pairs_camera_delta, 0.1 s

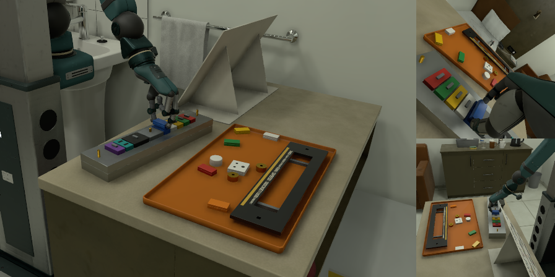R -116 -46 1029, -11 92 37, 80 30 -52, 22, tips 16 21 124, 16 71 125, 7 45 63. Base. Camera 475, 6 -90 -43

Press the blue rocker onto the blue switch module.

position x=+0 y=+2 z=+1 grip=-15 thumb thumb_x=+2 thumb_y=+24 thumb_z=-6 index index_x=+3 index_y=-24 index_z=-7 middle middle_x=+0 middle_y=+0 middle_z=+0 | base forward=+0 left=+0 turn_left=+0.0
